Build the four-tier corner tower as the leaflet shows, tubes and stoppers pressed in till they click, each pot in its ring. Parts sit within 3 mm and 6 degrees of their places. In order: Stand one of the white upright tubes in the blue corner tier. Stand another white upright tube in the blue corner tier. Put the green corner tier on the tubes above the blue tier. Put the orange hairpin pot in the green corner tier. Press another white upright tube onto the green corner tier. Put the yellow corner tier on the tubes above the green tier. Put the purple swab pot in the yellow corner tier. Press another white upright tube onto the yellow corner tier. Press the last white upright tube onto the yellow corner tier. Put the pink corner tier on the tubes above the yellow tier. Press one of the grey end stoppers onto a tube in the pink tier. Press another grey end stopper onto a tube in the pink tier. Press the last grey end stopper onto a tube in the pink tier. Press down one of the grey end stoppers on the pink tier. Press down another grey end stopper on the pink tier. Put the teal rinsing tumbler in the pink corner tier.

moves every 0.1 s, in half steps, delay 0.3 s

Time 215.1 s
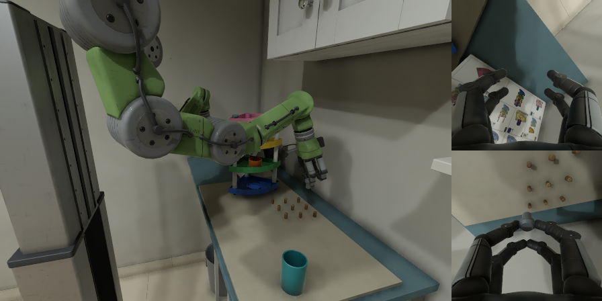C517 R566571419530595502490501599020t518483646i518519646m482506643r482493643e488527368 L471575529513598515418502557066t518541647i518459647m482459647r482541647e436547456

R434410546499486502500
R436410544499486502500
R439406543499484502500
R443408545499484502500
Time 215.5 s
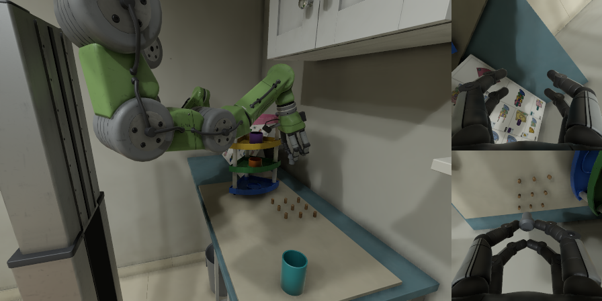C517 R553552428530595505479501598020t518483646i518519646m482506643r482493643e483521372 L471575529513598515418502557066t518541647i518459647m482459647r482541647e436547456

R446412552499484502500
R448418559500484500500
R452422570500484500500
R457428576500484500500
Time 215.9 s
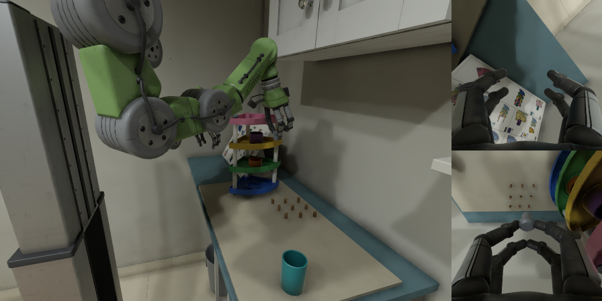C517 R542536437528596508469501595020t518483646i518519646m482506643r482493643e481513376 L471575529513598515418502557066t518541647i518459647m482459647r482541647e436547456

R460436583500486500500
R463448587502484501500
R469460593502484501500e499442564
R473472601502484501500
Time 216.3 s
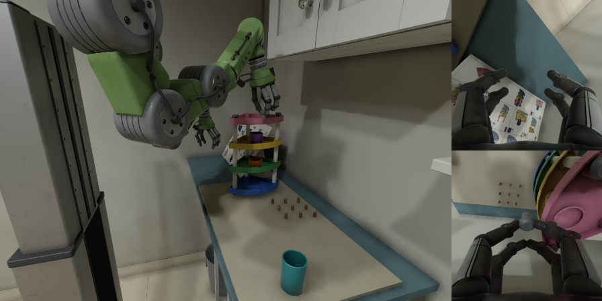C517 R533521453527596510459502591020t518483646i518519646m482506643r482493643e480500386 L471575529513598515418502557066t518541647i518459647m482459647r482541647e436547456

R475488606503484499500
R481502608503484499500
R485516597504486500500
R487524579504488500500
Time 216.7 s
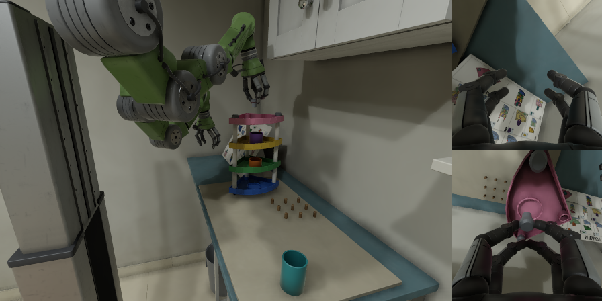C517 R527513477525596512448503585020t518483646i518519646m482506643r482493643e480485403 L471575529513598515418502557066t518541647i518459647m482459647r482541647e436547455

R491532552
R495530530
R498524512
R499514502
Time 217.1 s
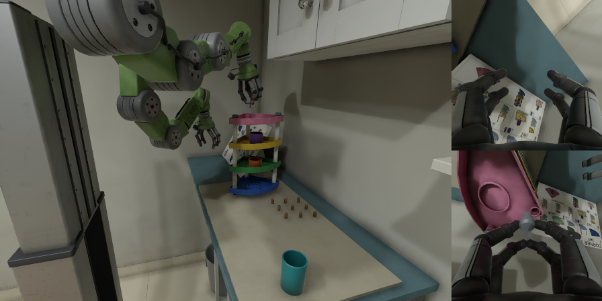C517 R524517493524596514442503581020t518483646i518519646m482506643r482493643e481478412 L471575529513598515418502557066t518541647i518459647m482459647r482541647e436547455

hold
hold
R498500495
hold
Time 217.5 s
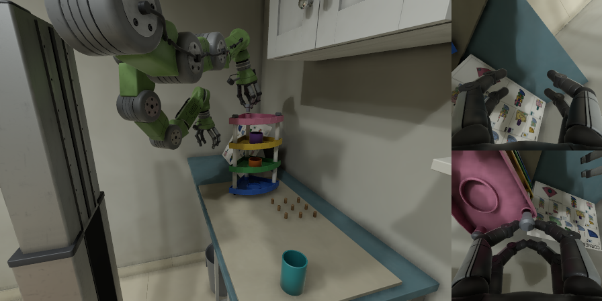C517 R524521496524596515442502581020t518483646i518519646m482506643r482493643e480478415 L471575528513598515418502557066t518541647i518459647m482459647r482541647e436547455

hold
hold
hold
R498498493
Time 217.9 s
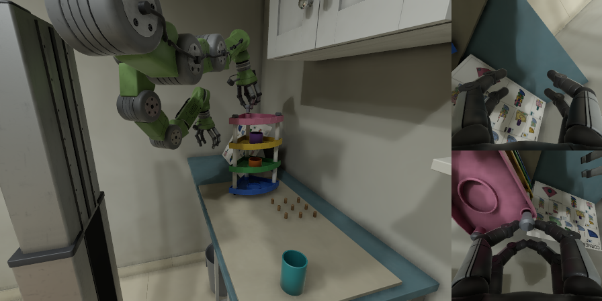C517 R524522496524596516442502581020t518483646i518519646m482506643r482493643e480479415 L471575529513598515418502557066t518541647i518459647m482459647r482541647e436547455

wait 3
R501498498499498504500
R503498499495498509500
R501498496494500511500
R497502492
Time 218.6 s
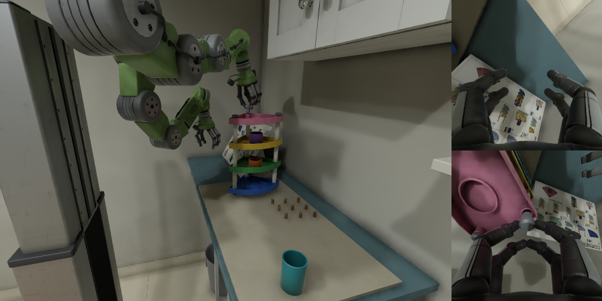C517 R524522496524596516442502581020t518483646i518519646m482506643r482493643e480479414 L471575529513598515418502557066t518541647i518459647m482459647r482541647e436547455

R495504492
R496504494e501510503
R496502494e500504504
Re501504503
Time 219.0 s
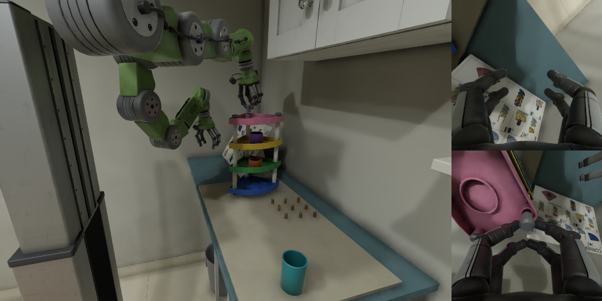C517 R525522497519597512441501581020t518483646i518519646m482506643r482493643e483470416 L471575529513598515418502557066t518541647i518459647m482459647r482541647e436547455

R498504493
R498506493
R497508492
R496508494
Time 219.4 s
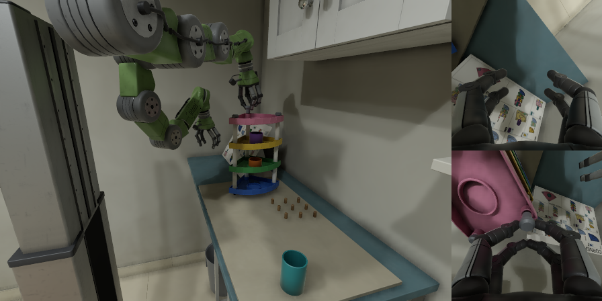C517 R525523496519597512441501581020t518483646i518519646m482506643r482493643e483472416 L471575529513598515418502557066t518541647i518459647m482459647r482541647e436547455

R496506494
R496508494
hold
R496502494
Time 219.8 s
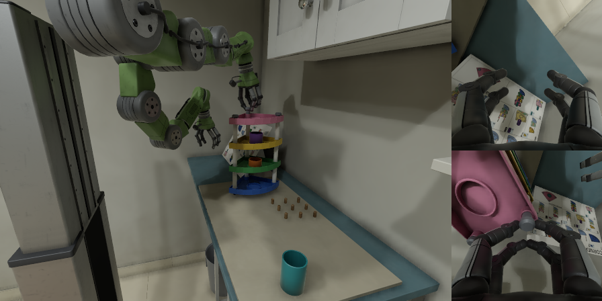C517 R525525497519597512441501581020t518483646i518519646m482506643r482493643e483474416 L471575529513598515418502557066t518541647i518459647m482459647r482541647e436547455

hold
hold
hold
hold
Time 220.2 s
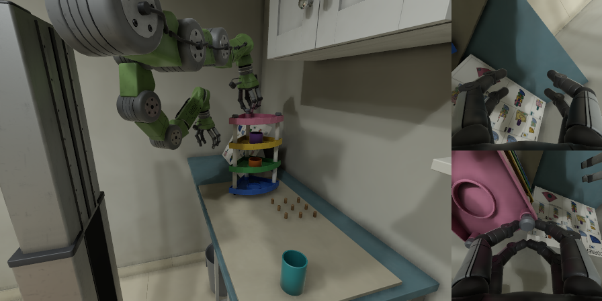C517 R525526497519597513441501581020t518483646i518519646m482506643r482493643e482475416 L471575529513598515418502557066t518541647i518459647m482459647r482541647e436547455

hold
R497498492
hold
R497498492
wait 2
Rt500509497i500487496m500496498r500504498
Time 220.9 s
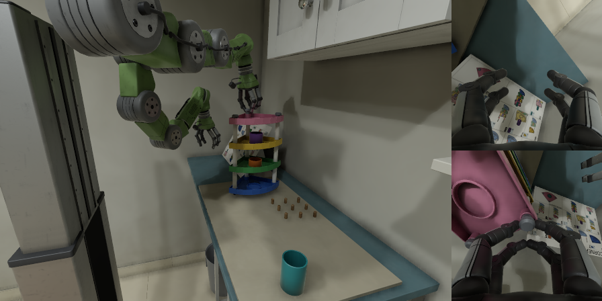C517 R524526497519597513441501581020t518483646i518519646m482506643r482493643e482475416 L471575529513598515418502557066t518541647i518459647m482459647r482541647e436547455

Rt500503499i500496499m500499499r500501499
R496502494t500499500i500501500m500501500r500499500
Rt500499500i500501500m500501500r500499500
Rt500498500i500501500m500502500r500498500
R498498493t500498500i500502500m500503500r500497500
Rt500494500i500506500m500509501r500492501
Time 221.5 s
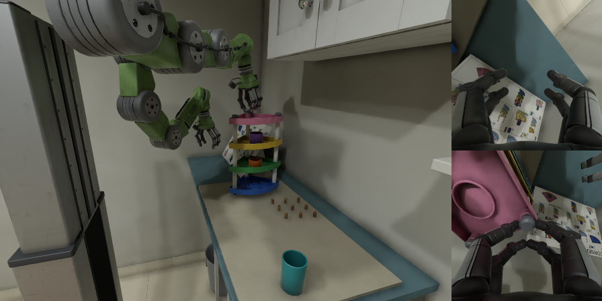C517 R524527497519597513441501581023t518482647i518521646m482507643r482492643e482476416 L471575529513598515418502557066t518541647i518459647m482459647r482541647e436547455

Rt500494500i500506500m500513503r500487503
Rt500496500i500504500m500513503r500487503
R496494494i500500501m500510502
R496488494i500499500m500506501r500495501
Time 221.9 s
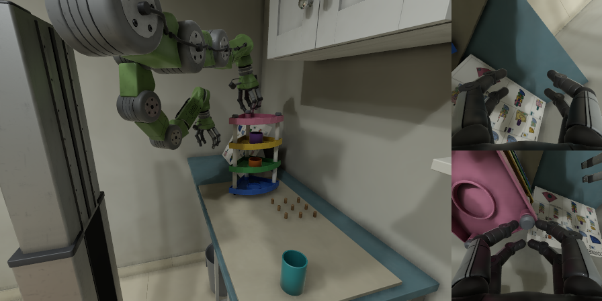C517 R524527496519597513441501581028t518479647i518523646m482510643r482489643e482476416 L471575529513598515418502557066t518541647i518459647m482459647r482541647e436547455

R496486494r500497501
R498486495
R498486493
R497486492t500505500i500495500m500497500r500504500
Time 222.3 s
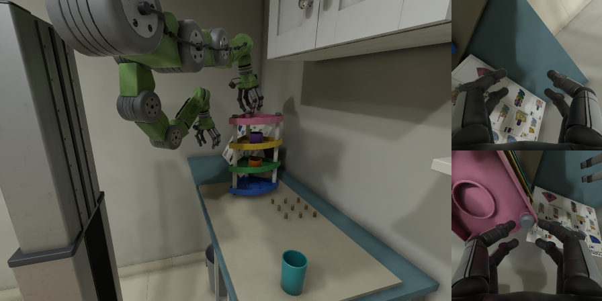C517 R524525497519597513441501581035t518475647i518526647m482524646r482476646e482474416 L471575529513598515418502557066t518541647i518459647m482459647r482541647e436547455

R495490492m500496501r500505500
R495492492t500505500i500495500r500505500
Rt500504500i500496500m500496500r500504500
Rt500505498i500493498m500493498r500507498
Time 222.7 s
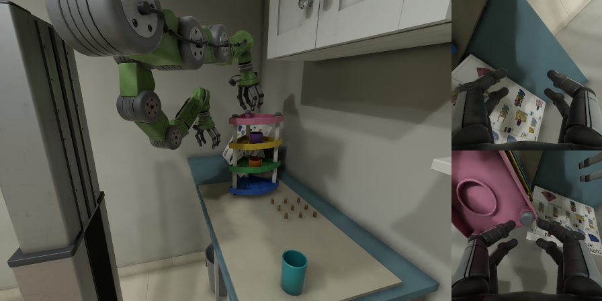C517 R524523497519597513441501581030t518477647i518523647m482524646r482477647e482473416 L471575529513598515418502557066t518541647i518459647m482459647r482541647e436547455

Rt500501500i500499500m500498500r500501500
Rt500504500i500496500m500496500r500504500
Ri500497501m500497501
Rt500504500m500495500r500504500
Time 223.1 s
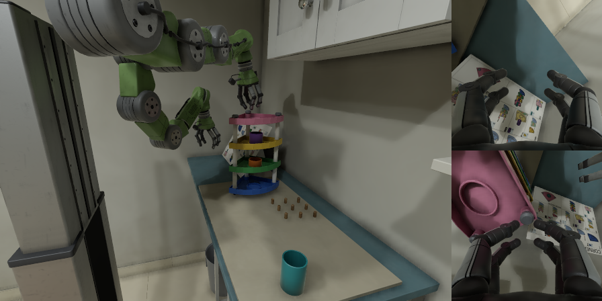C517 R524523496519597513441501581018t518483646i518517646m482518646r482483646e482473416 L471575529513598515418502557066t518541647i518459647m482459647r482541647e436547455

Rt500504500i500495500m500495500r500504500
R496498494t500504500i500495500m500495500r500504500
Rt500506498i500491497m500491497r500508497
Rt500501500i500499500m500499500r500500501
